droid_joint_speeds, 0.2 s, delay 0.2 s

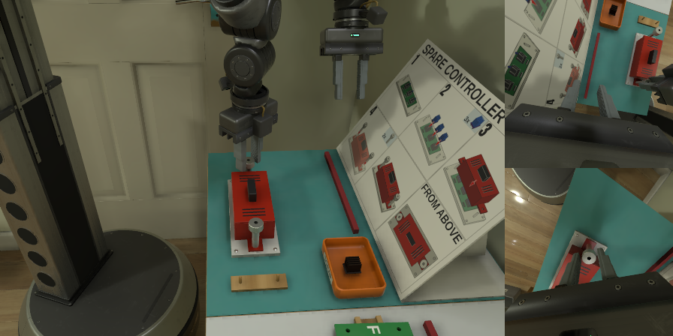R joints 83 -6 -133 80 -48 0 -156, 477 -31 868, 0 0 -100, 44 90 0, 31. L joints 71 20 -80 67 -62 -6 -118, 643 95 983, 17 -40 -90, -92 -38 0, 33. Torso joints 889. Base. Camera 683 -672 1354, -24 76 -60, 95 31 2

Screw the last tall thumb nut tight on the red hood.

[0.00, -0.01, -0.01, -0.01, -0.01, 0.02, -0.01, 1.00, 0.00, 0.01, 0.00, 0.00, 0.00, 0.00, 0.00, 0.70, 0.000, 0.000, 0.000, 0.00]
